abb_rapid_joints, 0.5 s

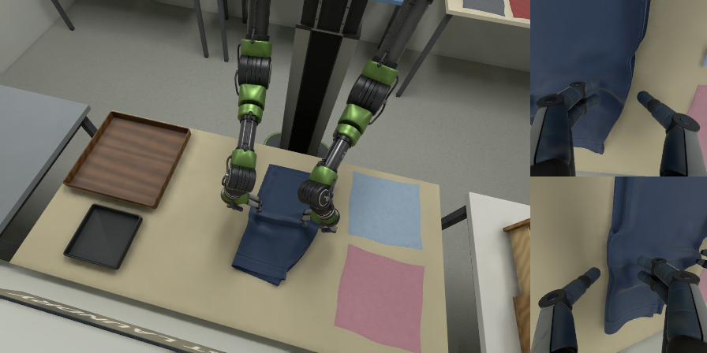R joints -9 27 52 -18 -79 -88, 606 -123 67, -7 37 -93, -16 91 37, 51, tips 0 -35 145, 12 34 147, -12 34 146. L joints -16 28 49 -35 -82 -77, 604 126 61, -1 -9 -100, 16 98 -9, 52, tips 0 35 145, 12 -34 146, -12 -34 146. Torso joints 779. Base. Camera 956 -1 1016, -46 -9 -88, -25 97 3
T_ROB_R: MoveAbsJ [-8.7,27.0,52.1,-18.4,-79.2,-87.8], vmax, fine, tool0;
T_ROB_R: g_MoveTo 51.4;
T_ROB_R: Set_thumb [0.0,-34.7,145.3];
T_ROB_R: Set_index [11.5,33.7,146.9];
T_ROB_R: Set_middle [-11.5,33.9,146.1];
T_ROB_L: MoveAbsJ [-15.7,27.8,48.8,-35.1,-82.3,-77.0], vmax, fine, tool0;
T_ROB_L: g_MoveTo 51.7;
T_ROB_L: Set_thumb [0.0,35.1,144.9];
T_ROB_L: Set_index [11.5,-33.9,146.4];
T_ROB_L: Set_middle [-11.5,-33.5,146.3];
Set_torso [779.5];
Set_base [0.0,0.0,0.0];

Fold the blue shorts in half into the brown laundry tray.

T_ROB_R: MoveAbsJ [-8.7,27.0,52.0,-18.4,-79.1,-87.9], vmax, fine, tool0;
T_ROB_R: g_MoveTo 51.8;
T_ROB_R: Set_thumb [0.0,-34.8,145.2];
T_ROB_R: Set_index [11.5,33.9,146.9];
T_ROB_R: Set_middle [-11.5,34.3,146.2];
T_ROB_L: MoveAbsJ [-15.9,29.6,42.3,-35.5,-78.5,-74.2], vmax, fine, tool0;
T_ROB_L: g_MoveTo 52.2;
T_ROB_L: Set_thumb [0.0,35.3,144.9];
T_ROB_L: Set_middle [-11.5,-33.8,146.4];
Set_base [-0.1,0.0,0.0];
